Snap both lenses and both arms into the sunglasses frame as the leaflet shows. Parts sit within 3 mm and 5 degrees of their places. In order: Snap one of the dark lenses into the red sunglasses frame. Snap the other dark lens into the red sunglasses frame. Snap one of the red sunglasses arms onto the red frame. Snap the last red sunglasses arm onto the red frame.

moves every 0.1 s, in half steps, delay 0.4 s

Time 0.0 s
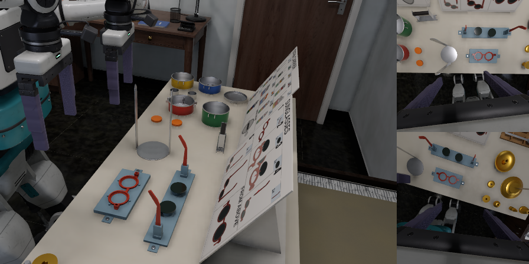C532 R430596398500600499495499400128e381515344 L450602461500600503494503400128e451558533

hold
L496496501
L491490504e497484503
L484484512e492470516
L477476524e486460528
L473474540e478454546
L472476552e469450559
L475480566e460454572
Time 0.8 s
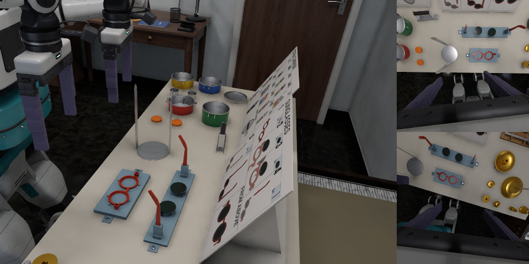C532 R430596398500600499496499400128e381516344 L448600462500600503494503400128e450555534

L481482575e455466577
L484488580e457492578
L487494583e459510576
L489498583
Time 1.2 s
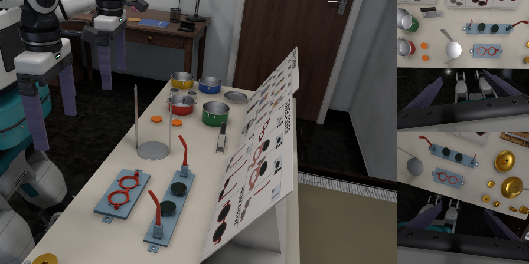C532 R430596398500600499496499400128e381516344 L443595473501600503494503400128e443545547

L490498579
L492498568
L493498557
L496498542
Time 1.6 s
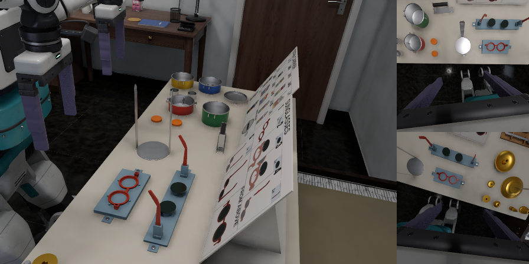C532 R430596398500600499496499400128e381516344 L440593491501600502494502400128e434545564

L498500527
L499500515
hold
hold
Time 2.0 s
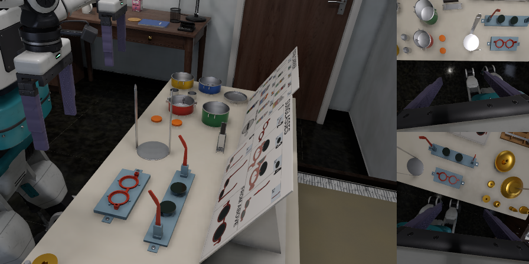C532 R430596398500600499496499400128e381516344 L438593503500600502494502400128e426549574

hold
hold
R503498495500502500500
R505496488501506498500
R508494482503510495500
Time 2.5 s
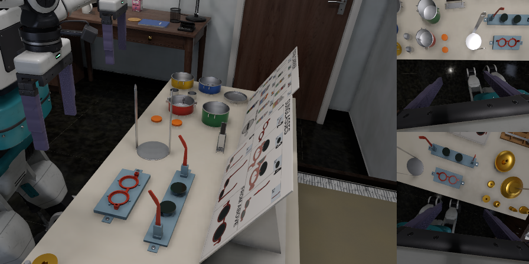C532 R430596398500600499496499400128e381515344 L438593505500600503494503400128e425550575

R508492475505514495500e473510484
R511490470507516494500e467512483
R514488466507518494500e464518478
R515488459509522494500e461526475
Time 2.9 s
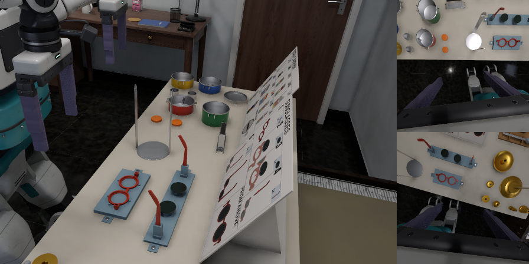C532 R431595396501600500493500400128e381516343 L438593505500600503494503400128e425550575

R513490454511524493500e458534471
R511492452513526493500e456540470
R509496454515526492500e457548469
R510500456517526494500e461556468
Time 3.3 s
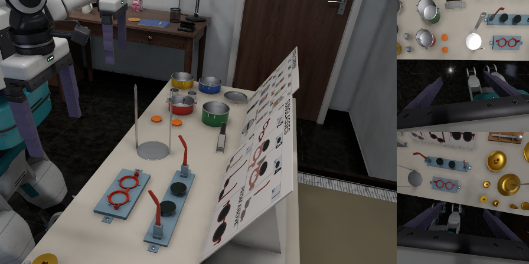C532 R433593388506600506477507403128e372521337 L438593505500600503494503400128e425550575

R510506458519524495500e468562469
R510514465522522497500e474568471
R510520475522520499500e483574473
R513524485523516501500
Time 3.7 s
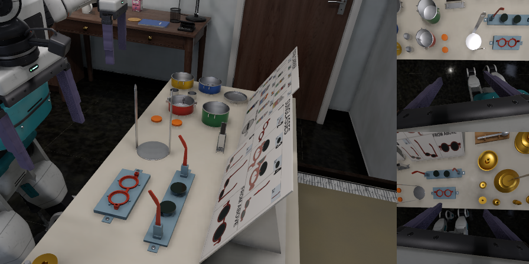C532 R435592379514598516460520411128e362533330 L438593505500600502494502400128e425550575

R516530496523512503500e507580480
R519534510523508503500e519584483
R522534523522504505500e534580488
R525534537520498505500e546580493
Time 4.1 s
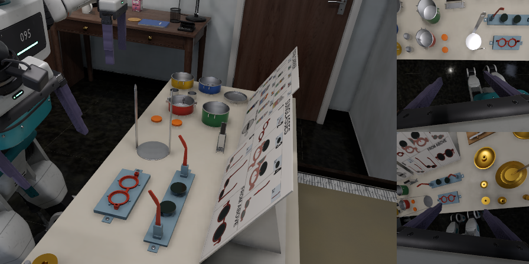C532 R438596373518593531448536423128e358550323 L438593505500600502494502400128e425550575

R526536549516494506500e564578499
R527532559512488507500e573560505
R529526567508484506500e581538511
R526524572503482505500e587530518
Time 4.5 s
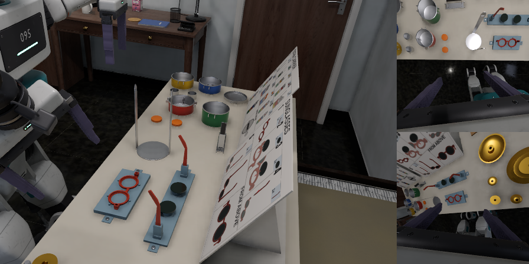C532 R442603377517588545444546431128e362563321 L438593505500600503494503400128e425550575

R522520573497482505500e586522522
R519518571493480504500e587504526
R517516568488480503500e583490529
R515514560484480502500e583482535
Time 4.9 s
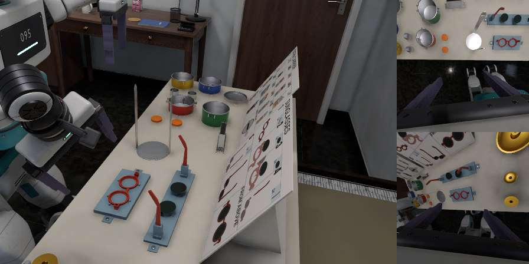C532 R449610392506585553449548429128e383578323 L438593505500600503494503400128e425550575

R513512552480482501500e574472535
R511512545477484497500e569464539
R510510535476484495500e561462541
R512508526474486496500e553456539 Le498496500
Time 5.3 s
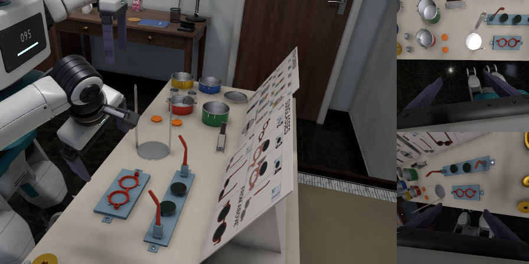C532 R452613405497588547458542419128e397578328 L438593505500600503494503400128e425550575

R513508518474488494500e544452537
R511506510476490494500e535456535
R514502505478492493500e528458532
R513502501478494493500e524462529
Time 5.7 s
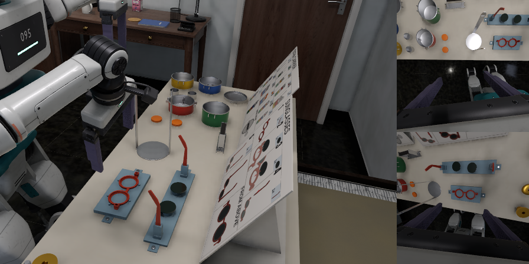C532 R455616414493596527471524407128e416568339 L438593505500600503494503400128e425549575

R512500497480496495500e519464526
R509498496485498496500e513472521
R507498496489498497500e508478515
R505500497491498496500e504484509
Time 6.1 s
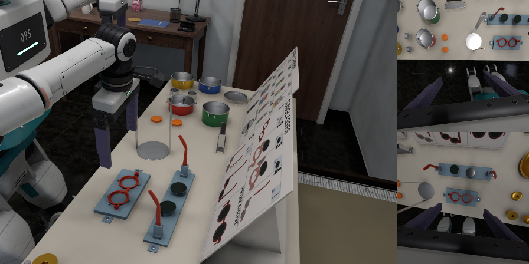C532 R458616416496599511477510403128e422561344 L438593505500600503494503400128e425549575

hold
hold
R500500502500500500460
R505502503500498500460
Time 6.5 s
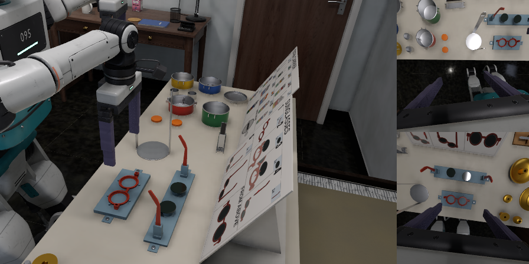C532 R460616415499600499480499402128e425554350 L438593505500600503494503400128e425549575

R511504503500494500460
R523508509500490500500
R532512513500486500460
R541516515500482500460
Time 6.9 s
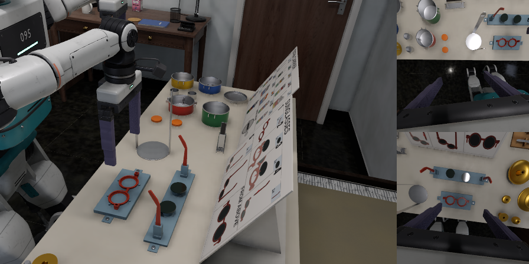C532 R460616415500600499480498402128e426554350 L438593505500600503494503400128e425549575

R545520518500478500500
R550526521500474500500
R555534522500472498500
R557538521501472498500
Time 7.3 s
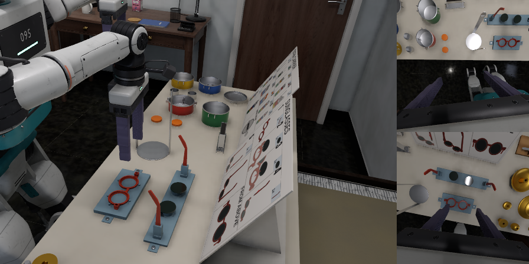C532 R467618417499600498491498400061e429555355 L438593505500600503494503400128e425549575

R557540521501470498500
R555546522500470498500
R552552520500470498500
R544554518502470500500
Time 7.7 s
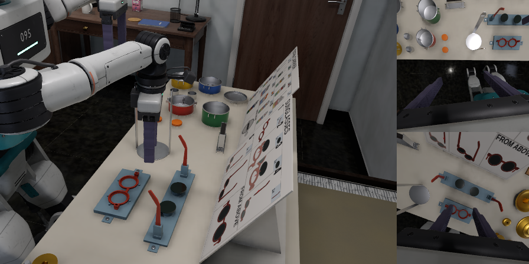C532 R479625422499600499511499401061e435560363 L438593505500600503494503400128e425549575

R535554516501472498500
R525554510500474498500
R520552505500478498500
R515546503500482498500
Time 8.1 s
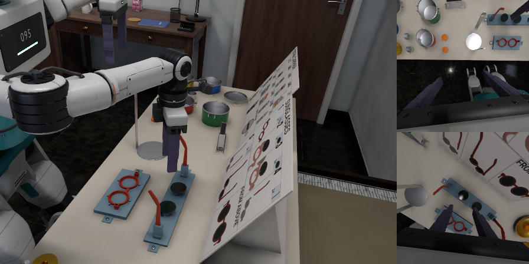C532 R490636426499600499534499406061e439566373 L438593505500600503494503400128e425549575

R509538502501484498500
R504526501500488498500
R502514500500492500500
R500506502
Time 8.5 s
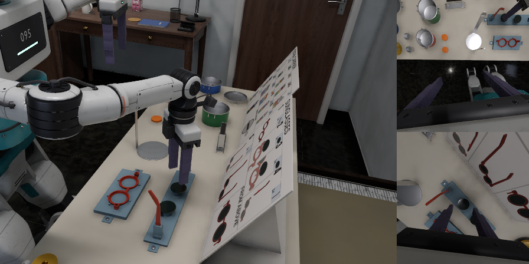C532 R495647428500600499549499413061e441571378 L438593505500600503494503400128e425549575

hold
R500500500
hold
hold
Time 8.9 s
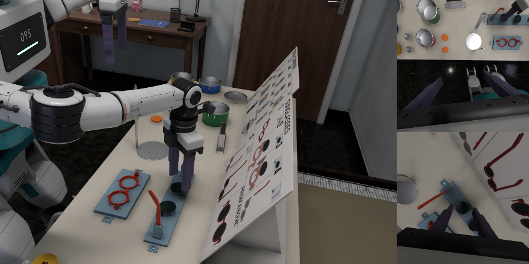C532 R496651428500600499555499417061e441574378 L438593505500600503494503400128e425549575

R500502500500502500500
R500508500500504500500
R498514500500508500500
R498518500500510500500
R498518499500512498500
R498518499500510498500
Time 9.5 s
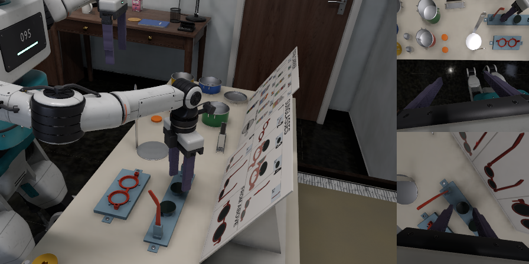C532 R496651428500600499555499416061e441574378 L438593505500600503494503400128e425549575

R500516500500508500500
R500510500500506500500
R498504500
hold
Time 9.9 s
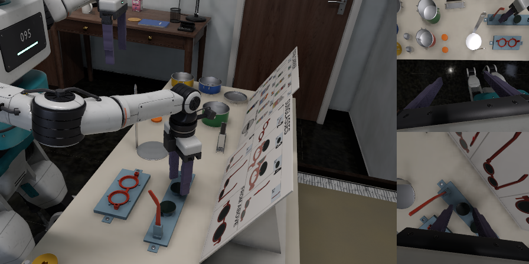C532 R495655428501600499548498412061e441576378 L438593505500600503494503400128e425549575

hold
hold
hold
hold
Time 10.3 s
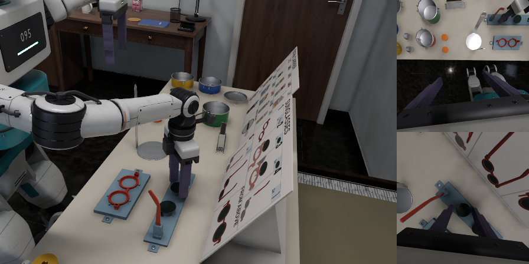C532 R495657428501600498544498410061e441576378 L438593505500600503494503400128e425549575

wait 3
R502500500500500500496
hold
R500500500
hold
hold
R500500500500500500496
hold
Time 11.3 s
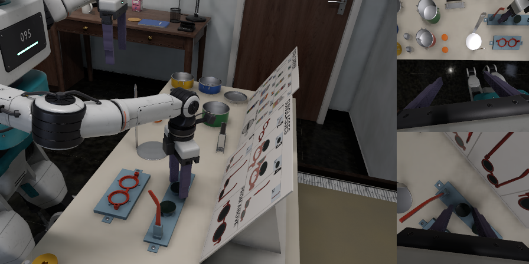C532 R495657428501600498545498410061e441576378 L438593505500600503494503400128e425549575

R500500500500500500496
hold
R500500500500500500496
hold
